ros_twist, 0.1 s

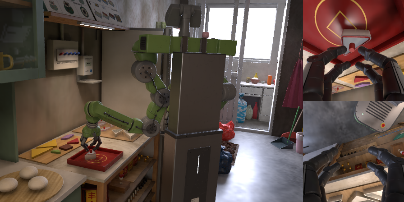R 326 -146 109, 0 0 -100, -46 89 0, 60, tips 18 -38 147, 18 37 147, -18 37 147, -18 -38 147. L 220 438 64, 36 0 -93, -1 100 -1, 21, tips 18 16 146, 18 -21 146, -18 -13 146, -18 12 146. Base. Camera -1151 760 616, 88 -44 -20, -44 -90 5

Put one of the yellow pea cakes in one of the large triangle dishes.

right_twist: {linear: {x: 0.000, y: 0.000, z: 0.000}, angular: {x: 0.00, y: 0.00, z: 0.00}}
right_gripper: {position: 0.060}
right_thumb: {thumb_x: 0.000, thumb_y: 0.000, thumb_z: 0.000}
right_index: {index_x: 0.000, index_y: 0.000, index_z: 0.000}
right_middle: {middle_x: 0.000, middle_y: 0.000, middle_z: 0.000}
right_ring: {ring_x: 0.000, ring_y: 0.000, ring_z: 0.000}
left_twist: {linear: {x: 0.035, y: 0.065, z: 0.055}, angular: {x: 0.05, y: 0.09, z: -0.20}}
left_gripper: {position: 0.054}
left_thumb: {thumb_x: 0.000, thumb_y: 0.048, thumb_z: -0.002}
left_index: {index_x: 0.000, index_y: -0.054, index_z: -0.003}
left_middle: {middle_x: 0.000, middle_y: -0.062, middle_z: -0.003}
left_ring: {ring_x: 0.000, ring_y: 0.058, ring_z: -0.003}
cmd_vel: {linear: {x: 0.000, y: 0.000}, angular: {z: 0.00}}
